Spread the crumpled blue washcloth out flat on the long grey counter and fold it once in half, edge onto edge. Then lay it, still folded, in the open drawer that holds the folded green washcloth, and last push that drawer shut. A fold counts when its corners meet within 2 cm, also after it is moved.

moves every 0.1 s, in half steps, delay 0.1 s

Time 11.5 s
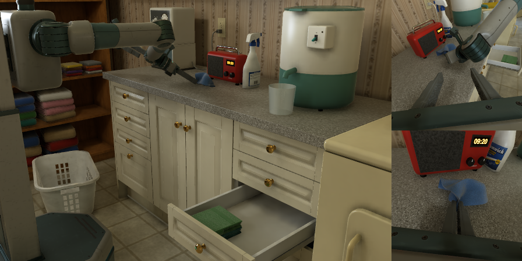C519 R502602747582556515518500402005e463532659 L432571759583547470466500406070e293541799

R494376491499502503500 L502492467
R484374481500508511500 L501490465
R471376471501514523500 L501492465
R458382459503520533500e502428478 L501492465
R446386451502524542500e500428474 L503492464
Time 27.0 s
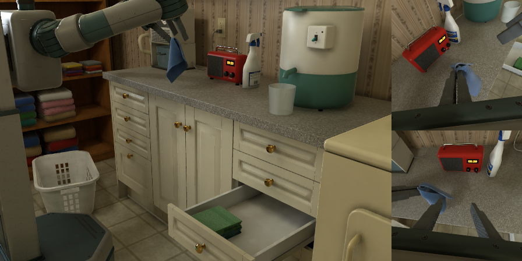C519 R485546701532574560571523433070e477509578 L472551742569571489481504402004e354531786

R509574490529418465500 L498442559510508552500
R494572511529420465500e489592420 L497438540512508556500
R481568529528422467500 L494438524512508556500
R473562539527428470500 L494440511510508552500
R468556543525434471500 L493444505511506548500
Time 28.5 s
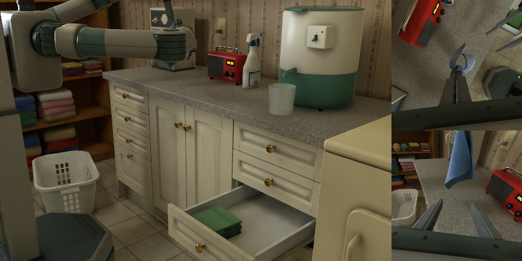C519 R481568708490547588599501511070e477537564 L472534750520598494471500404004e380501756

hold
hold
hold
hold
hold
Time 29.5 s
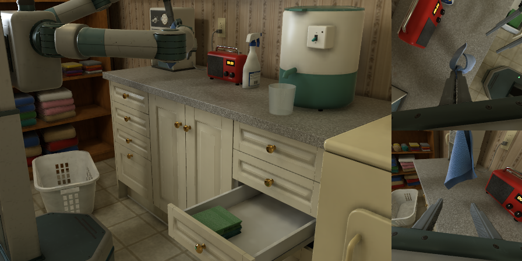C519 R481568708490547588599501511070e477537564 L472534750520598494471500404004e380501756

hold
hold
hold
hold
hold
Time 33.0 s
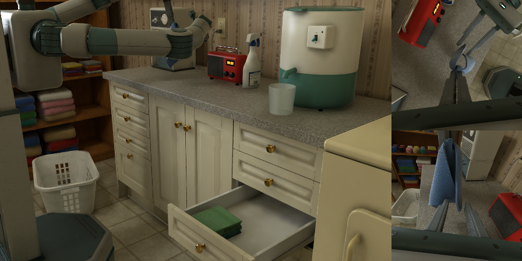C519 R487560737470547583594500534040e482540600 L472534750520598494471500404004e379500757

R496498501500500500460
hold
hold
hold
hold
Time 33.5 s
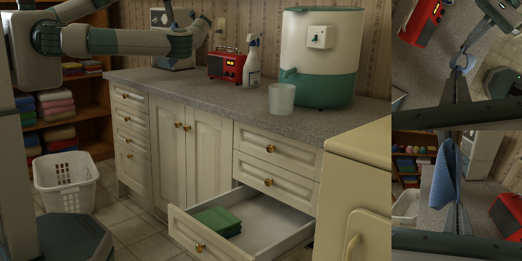C519 R487560737470547583594500534003e482540600 L472534750520598494471500404004e379500757

hold
hold
hold
R494496502
hold
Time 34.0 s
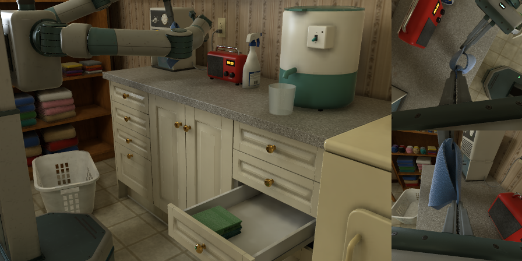C519 R487560737470547583594500534003e482540600 L472534750520598494471500404004e379500757

hold
hold
R496498500
hold
hold
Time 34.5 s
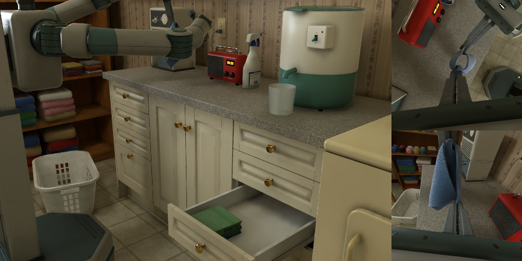C519 R487560737470547583594500534003e482540601 L472534750520598494471500404004e379500757

hold
R496492495484506483500 L487514512510506494500
R496488489467512466500 L479530522520514485500
R493480483455516451500 L469546534527520481500
R494476481448518446500 L462550539527522476500
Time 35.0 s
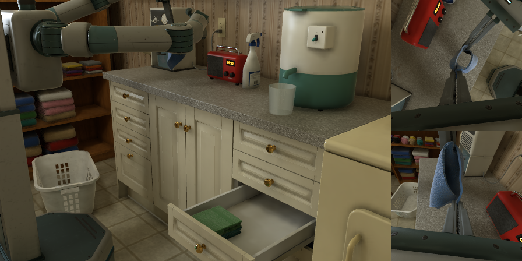C519 R487559736480560577595492530003e482529601 L470537752525597501466510406004e374503764

R495474478445520444500 L461556537527524476500
R499470477445520444500 L467560535529524475500
R501470476445522444500 L470564532529524475500
R500468478449520447500e452378588 L471560531526522474500
R500474483462516459500e461414570 L477542522519516482500
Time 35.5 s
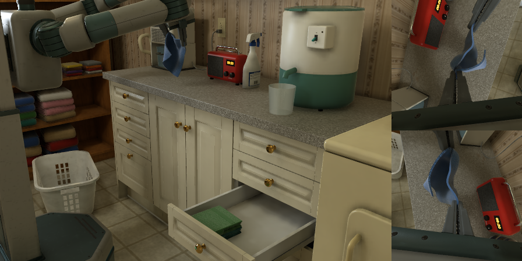C519 R486554732516585551591467526003e476503613 L464549760542590514456534417004e359513780

R498482490e475450545 L486522512
hold
hold
hold
hold
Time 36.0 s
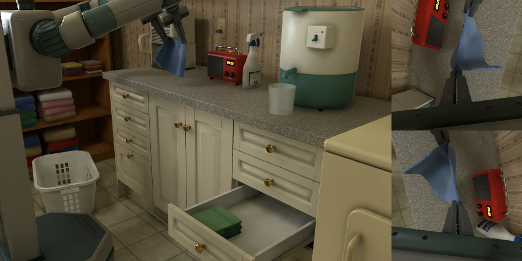C519 R487553731527587541588460525003e473496618 L463553761546587516454539420004e356516783

hold
hold
R496498500 L494496500
hold
hold
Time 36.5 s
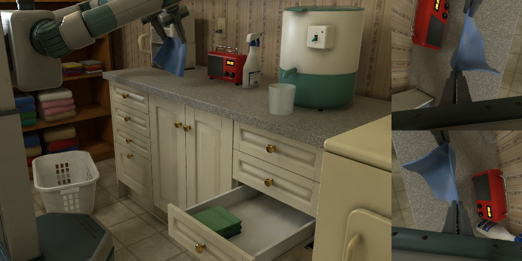C519 R486552731527587542588460525003e473496618 L462552762547587516454539420004e355516783

hold
R497498499
L497498499
hold
hold
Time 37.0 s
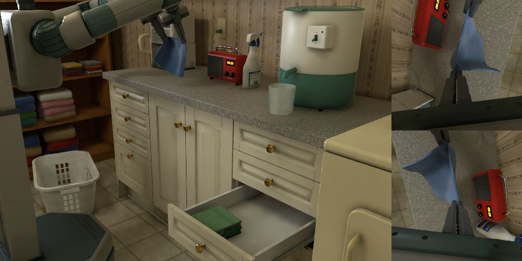C519 R486553731527587542588460525003e473496618 L462552762546587516454539420004e355516783

hold
hold
hold
hold
hold
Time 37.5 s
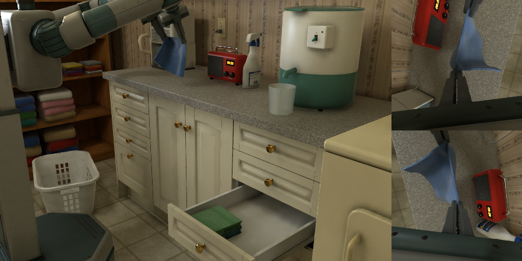C519 R486553731527587542588460525003e473496618 L462552762546587516454539420004e355516783

hold
hold
hold
hold
hold
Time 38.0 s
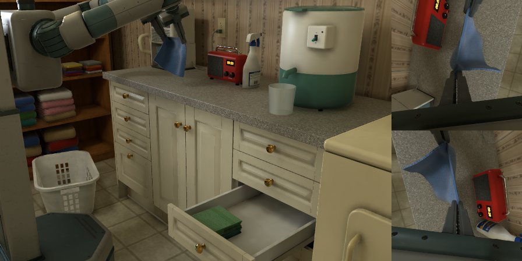C519 R486553731527587542588460525003e473496618 L462552762546587516454539420004e355516783

hold
hold
hold
hold
hold
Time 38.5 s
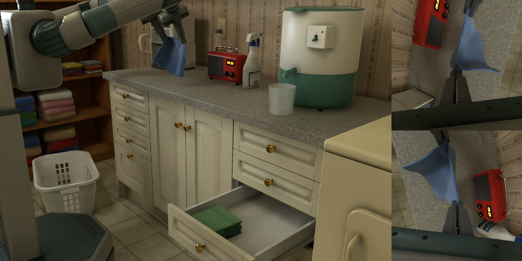C519 R486553731527587542588460525003e473496618 L462552762546587516454539420004e355516783

hold
hold
hold
hold
hold
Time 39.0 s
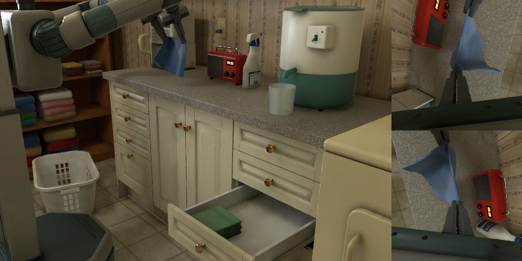C519 R486553731527587542588460525003e473496618 L462552762546587516454539420004e355516783

hold
hold
hold
hold
R459506469495498509500 L460506471495502504500e486498508
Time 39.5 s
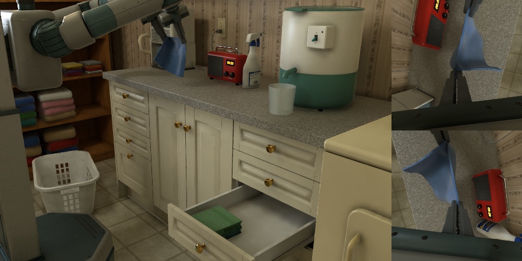C519 R486553731527587542588460525003e473496618 L462552762546587516454539420004e355516783

R422514439491496515500 L422514441489504511500e474500515
R390520413487496520500 L390522415483504517500e465504521
R378522400484496524500 L377524403481504523500e467508520
R375524399483496526500 L374526400479504523500e474508515
R376528401481496527500 L374528402480506525500e476510514
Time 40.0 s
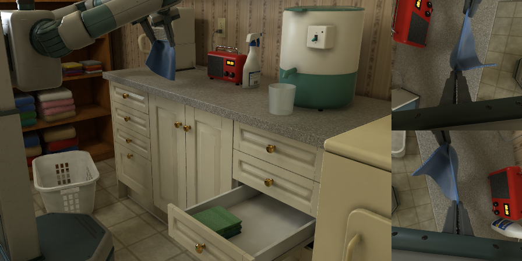C519 R468556717516592535592473530003e474495609 L444556747538592507450527418004e349516786

R379536404481496527500 L378536405478506526500e479516513
R386548410479496528500 L386548410478506526500
R413574429482496525500 L412574432481504523500
R445600455486498519500e518548501 L444600458485502517500
R475618480489498515500 L475620482488500513500
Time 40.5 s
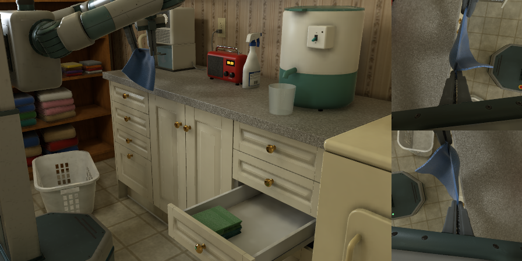C519 R448567701499597525594492534003e476499604 L424568731524597494444509417004e345522789

R496626495492500512500 L497628497489500511500
R513622510493498509500 L513624512493502509500
R528614521497496508500e516574530 L529614523494504507500
R547594537500494504500e512564534 L547594537497506503500
R566576551503492501500e508558540 L566572551497508499500
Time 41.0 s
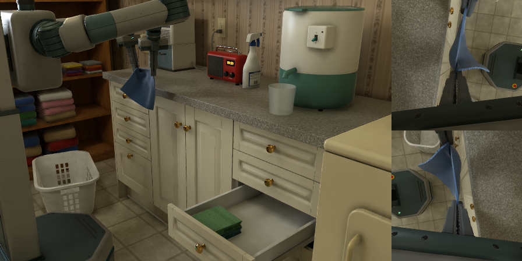C519 R451591703492598520593500536003e479512609 L427592734518598488443500418004e346537790

R582552564505490496500e504548542 L582552564501510493500
R591538571509488490500e501540545 L592536573506512489500
R599522579511488485500e497530551 L599522579511512485500
R604514581512488482500e495526547 L604512581515512483500
R606508582514488481500e493524552 L606506582516512481500
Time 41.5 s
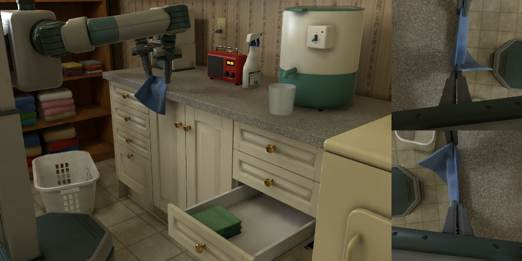C519 R469600717495597524590494543003e479520617 L445600748522597490437506423004e352542787

R606506582514486481500 L607504584518512480500
R604504581515488479500 L606504580518512480500
R599506579513488480500 L600504578518512480500e545504471
R592506573513490480500 L594506572517510483500e544504469
R586506569513490480500 L585506567517510483500e540506471
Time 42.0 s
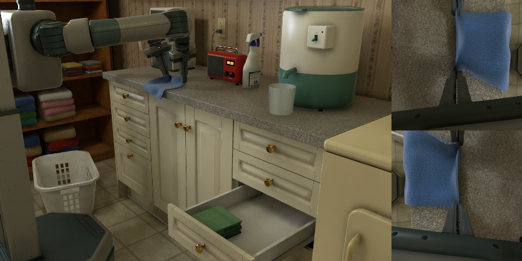C519 R490602733504595532585480549003e478525628 L466602764533594497432521430004e360542782

R580508565513492480500 L581508562517508483500e542510470
R574506561513492480500 L575506558517508483500e538510472
R552504544511496485500 L554502543
hold
R509496507504500494500
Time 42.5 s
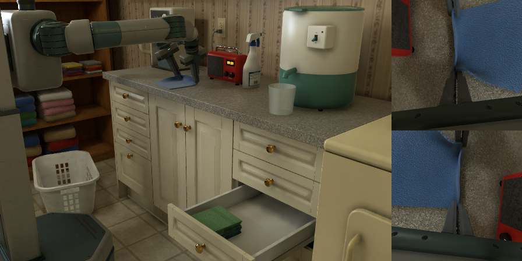C519 R503604744513591539579467551003e476529635 L479604775541591503431533435004e366543777

L502494499503500497500
R499496498
hold
hold
hold
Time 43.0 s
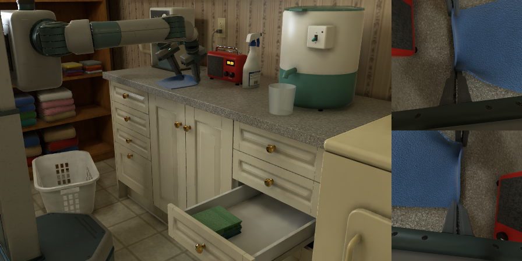C519 R503604744514591539579466551003e476529635 L480603775542591504432535436004e366543777

R497498499500500500525 L497498499500500500524
hold
hold
hold
R500494500 L500494500
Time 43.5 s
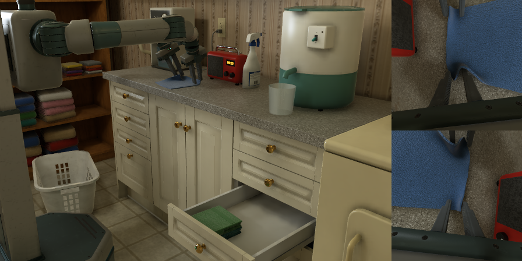C519 R503604744514591539579466551028e476529635 L480603775542591504432534436028e366543777

R510480509498498501500 L509480507498500501500
R516464513495498504500 L515462511494502507500
R509446507487494512500 L507444506487506516500
R490434496480494521500 L488434492483510526500
R459432478474494528500 L464434476480514532500
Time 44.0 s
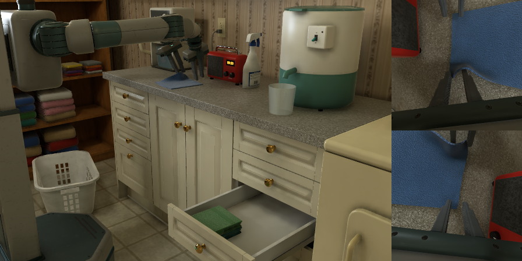C519 R505597745508593535579473554028e473527641 L481597776535594498428526436028e372539773

R426438467473498530500e476466546 L446442461481518533500
R399450457473504530500e486466523 L429452451481522533500
R396462456476508527500e493474509 L429464451484522530500
R422476467e498488505 L446476463489516522500
R457488479489504511500e495496509 L468488480494510511500
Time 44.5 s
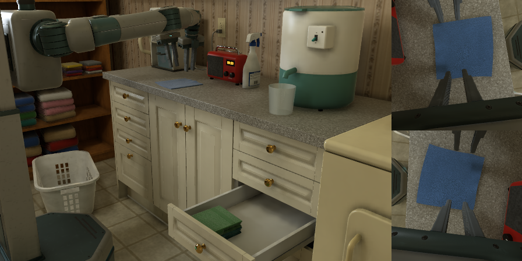C519 R489588739490598519583497555028e471521643 L470588768514598484417503444028e376532769

hold
hold
hold
hold
hold
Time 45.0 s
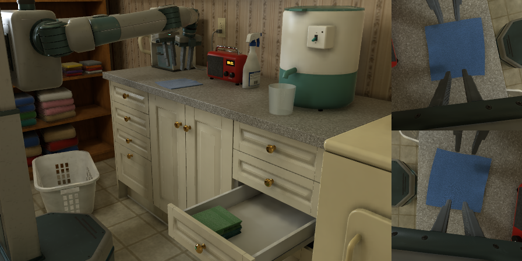C519 R487587738488598517584500555028e471520644 L468587767512598482416500446028e376532769

L499498496
R500498496 L499500496
hold
L499500496
R499498498
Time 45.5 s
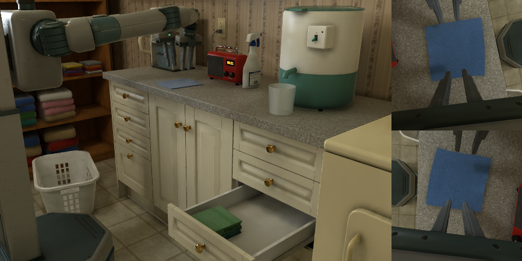C519 R488587737488598517584500555028e471520644 L469588767512598482416500446028e376532769

hold
hold
R495524498502502499532 L496522500500502500532
R491548495502506499500 L496548500501504502500
R491568493502508499500 L494568500501506502500
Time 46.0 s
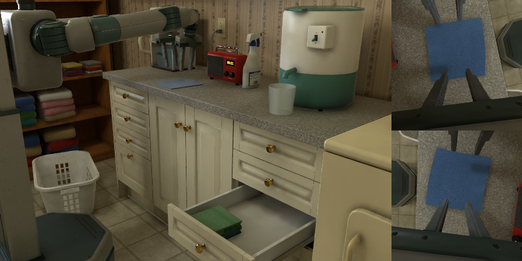C519 R487590737489598517584500554060e471522643 L469590767512598482416500446060e376534769

R491570495 L496570500
R492564497 L496560500500504500500
R493554499500502500500e499534507 L495552498
R496548500e496528512 L495546498
R497544499 L495544498
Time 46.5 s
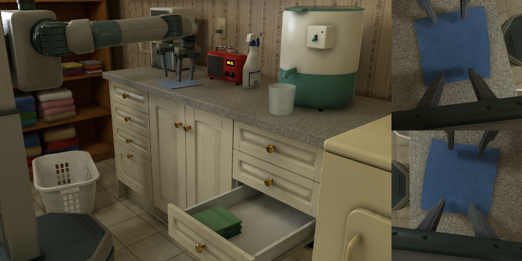C519 R486603737489598518586500551060e473528642 L468603767510598482414500449060e376541769

R497530499 L497530499
hold
hold
hold
hold
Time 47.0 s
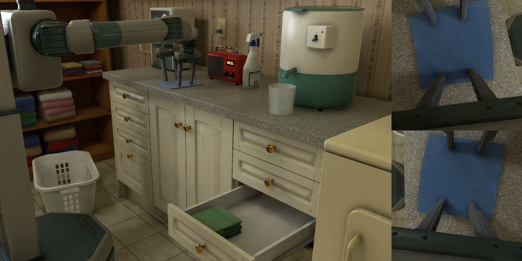C519 R486607737489598518586500551060e473530642 L468607767511598482414500449060e376543768

hold
hold
R497500499500500500490 L497500499500500500490
R497502499500500500490 L497500499500500500490
R497502499500500500490 L497502497500500500490
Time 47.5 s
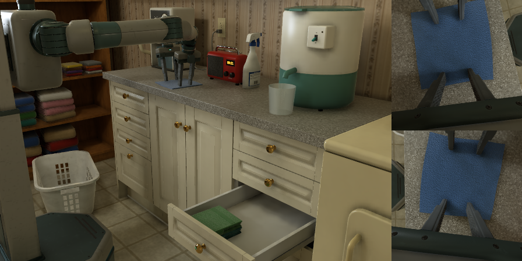C519 R486607737489598518586500551050e473530642 L468607767510598482414500449050e376543768

R497502499500500500490 L497502497500500500490
R499502498500500500490 L499502496500500500490
R499502498500500500490 L499502498500500500490
R499502498500500500490 L499504498500500500490
R497502499500500500490 L497504499500500500490
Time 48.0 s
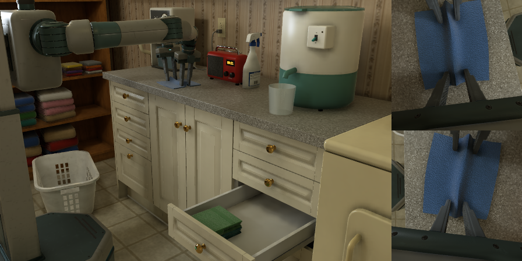C519 R486607737489598518586500551028e473531642 L468607767510598482414500449030e376544768

R497502499500500500490 L497502499500500500490
R498502501500500500490 L497502499500500500490
R498502501500500500491 L497504499500500500490
R497502499500500500495 L497504499500500500490
R497502499500500500495 L497504499500500500490
